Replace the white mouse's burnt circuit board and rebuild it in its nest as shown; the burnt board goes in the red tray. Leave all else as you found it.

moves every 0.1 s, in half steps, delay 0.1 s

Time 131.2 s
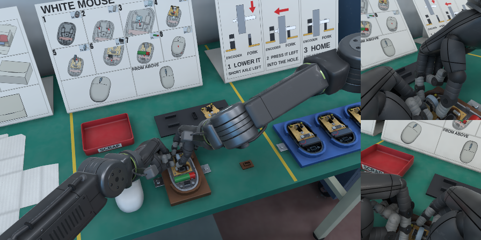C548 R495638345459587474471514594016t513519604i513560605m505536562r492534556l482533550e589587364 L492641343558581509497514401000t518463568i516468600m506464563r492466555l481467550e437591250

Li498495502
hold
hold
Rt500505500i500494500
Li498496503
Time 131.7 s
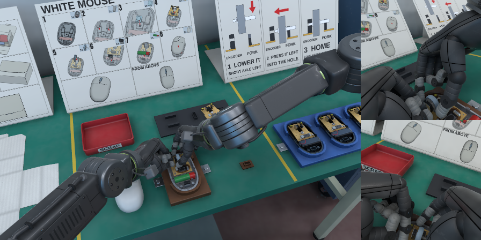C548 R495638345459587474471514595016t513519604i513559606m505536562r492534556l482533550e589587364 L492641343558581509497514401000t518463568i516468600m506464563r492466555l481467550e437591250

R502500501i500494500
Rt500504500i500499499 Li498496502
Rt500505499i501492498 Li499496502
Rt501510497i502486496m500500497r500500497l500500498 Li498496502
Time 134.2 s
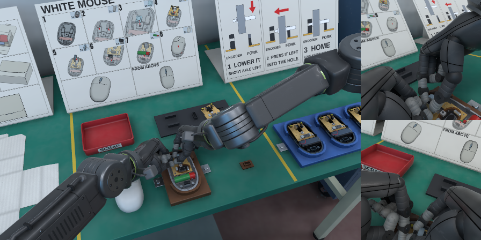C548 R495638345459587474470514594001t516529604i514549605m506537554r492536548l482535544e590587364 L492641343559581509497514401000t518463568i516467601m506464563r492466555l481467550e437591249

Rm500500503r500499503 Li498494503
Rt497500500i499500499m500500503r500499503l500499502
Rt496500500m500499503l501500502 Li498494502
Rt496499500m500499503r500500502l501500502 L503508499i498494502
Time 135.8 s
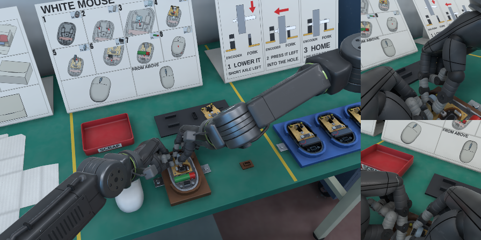C548 R496638345458587474470514594004t516527604i515551606m506536561r492534555l482533549e591587364 L492641343559581509497514401000t518463568i516467601m506464563r492466555l481467550e437591250

hold
hold
hold
L508506498
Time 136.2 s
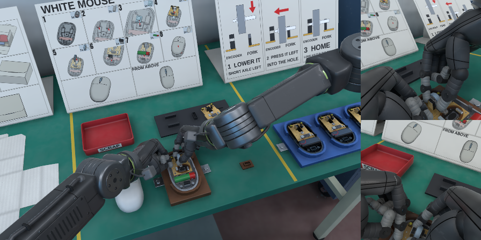C548 R496638345459587473469514594006t514526604i515552607m506536561r492534555l482533549e592587365 L491641343558581509497514401000t518463568i516469600m506464563r492466555l481467550e437591250

L508508498
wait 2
R513504506501498498500
R510504507501494498500
R505504506499490497500
R503504507498490499500
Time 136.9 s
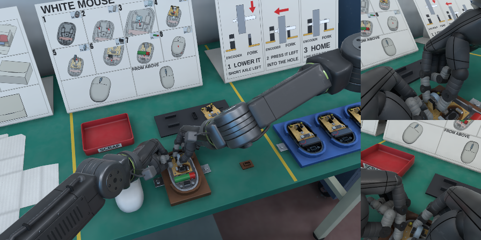C548 R496638345459587473468514594006t514526604i515552607m506536561r492534555l482533549e592587365 L491641343558581509497514401000t518463568i516469600m506464563r492466555l481467550e437591250

R501502506498490499500
R501502506500490500500 L508508498i498495503
R502502504500492500500 L508510498
hold
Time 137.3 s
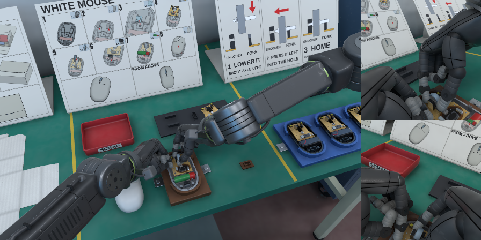C548 R496638346462587470461514591007t513524605i514550606m506536561r492534555l482533549e592587365 L491641343558581509496514401000t518463568i516470600m506464563r492466555l481467550e437591250

hold
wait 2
L510510500i498494503
L513508499i498493503
L514508500
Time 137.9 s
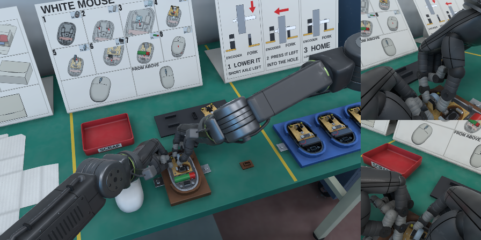C548 R496638346462587469459514590007t513523605i513550606m506536561r492534555l482533549e593587365 L491641343558581509496514401000t518463568i516470600m506464563r492466555l481467550e437591249

L516506499i498492503
L517506500i497491504
L517508500
L517510500
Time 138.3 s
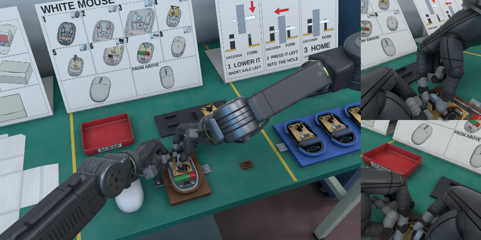C548 R495638346462587469459514590007t513523605i513549606m506536561r492534555l482533549e593587365 L492641343558581509496514401000t518463568i516470599m506464563r492466555l481467550e437591250

L517510500
L517510500
Li497490505
L517510500
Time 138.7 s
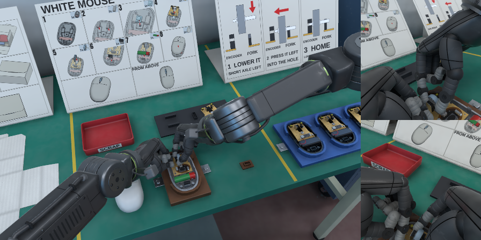C548 R495638346462587469459514590007t513523605i513549606m506536561r492534555l482533549e593587365 L492641344558581509496514401000t518463568i517470599m506464563r492466555l481467550e437591250

hold
L508512498500500500500
hold
hold
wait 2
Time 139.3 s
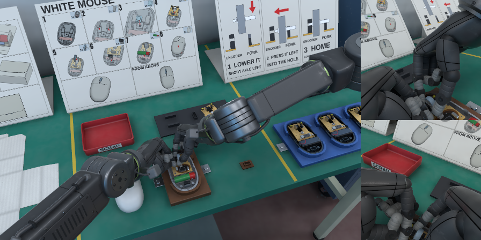C548 R496638346462587469459514590007t513523605i514550606m506536561r492534555l482533549e593587365 L493641344558581509496514401000t518463568i516470599m506464563r492466555l481467550e438591251

R506502502500502500500 L508510498i497490505
R509502501
R512502501500504500500
R513502502
R513504502501504498500 L508508498i497489505
R514504505
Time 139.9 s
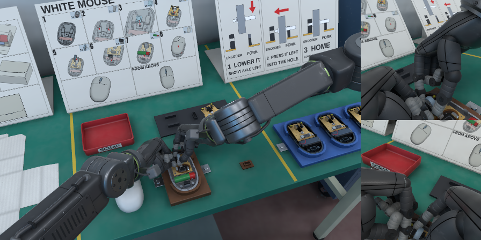C548 R496638346462587470460514591007t513524605i514551606m506536561r492534555l482533549e593587365 L493641344558581509496514401000t518463568i516470600m506464563r492466555l481467550e437591251

R517504504500504500500 Li497489505
R517504504498504499500 L507510500i497488505
R518504505498506499500
R518502505 L507508500
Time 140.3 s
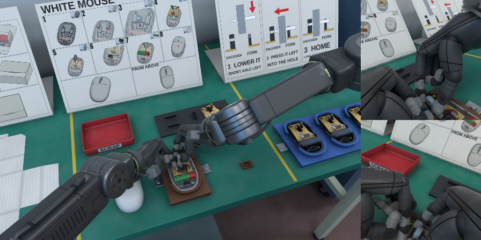C548 R496638345461587470461514591007t514525605i515552606m506536561r492534555l482533549e593587365 L493641343558581509496514401000t518463568i516469600m506464563r492466555l481467550e437591251

R521502505
R521502505501504498500 Li497487505
Li497486505
hold
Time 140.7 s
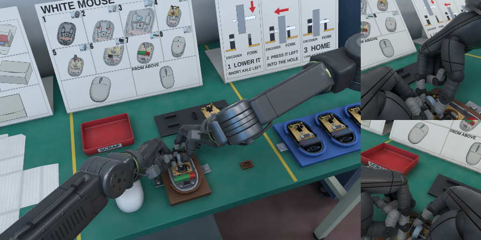C548 R497638345461587470462514592007t513526604i516555607m506536561r492534555l482533549e594587365 L493641343559581509496514401000t518463568i516468600m506464563r492466555l481467550e437591251

hold
hold
Li497488505
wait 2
Rt501508498i499486496 Li497489505
Rt502519494i501475491m500500498r500500498l500500499
Rt503528487i503466482m500500497l501500498 Li497490504
R519504508t503530485i504463480r500500497
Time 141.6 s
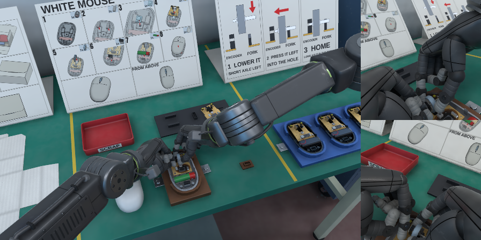C548 R497638345461587471462514592005t513529604i516555607m506536561r492534554l482533549e594587365 L493641343558581509496514401000t518463568i516468600m506464563r492466555l481467550e437591251

Rm500500497l501500498 L509508501
Rr500500498l500500498
Rm500500497r500500498l500500498
Rr500500498l500500498
